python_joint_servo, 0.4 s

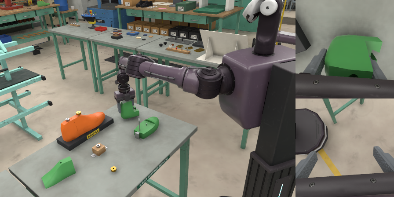R joints 100 68 -100 90 -76 31 25, 492 -305 158, 0 50 -87, 100 0 0, 110. L joints 100 47 -123 59 -70 18 111, 570 445 62, 0 1 -100, 13 -99 -1, 68. Torso joints 702. Base. Camera -671 702 820, 83 -27 -48, -33 -94 -5
right.servo_j([1.741, 1.194, -1.754, 1.578, -1.328, 0.539, 0.442])
right.gripper.move(0.110)
left.servo_j([1.739, 0.820, -2.149, 1.031, -1.227, 0.317, 1.933])
left.gripper.move(0.068)
torso.move(0.702)
base.move(0.000, 0.000, 0.000)

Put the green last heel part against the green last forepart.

right.servo_j([1.747, 1.194, -1.752, 1.579, -1.335, 0.541, 0.443])
left.servo_j([1.933, 0.822, -2.193, 1.064, -1.375, 0.373, 1.902])
left.gripper.move(0.050)
torso.move(0.699)
